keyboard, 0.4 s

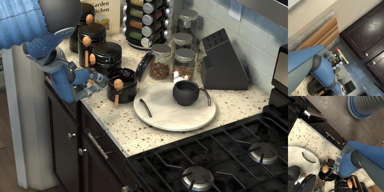R -110 880 1418, 72 25 65, -29 96 -5, 0, tips 27 63 198, 30 85 200, 11 72 101, -19 69 90. L -289 716 1664, 97 2 -22, -23 9 -97, 154, tips 26 17 196, 37 -167 199, 7 -168 200, -22 -169 194. Camera 1891, 3 55 84, 100 -5 0

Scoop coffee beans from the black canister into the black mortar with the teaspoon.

R> a7 r5 s1 i5 e2 l5
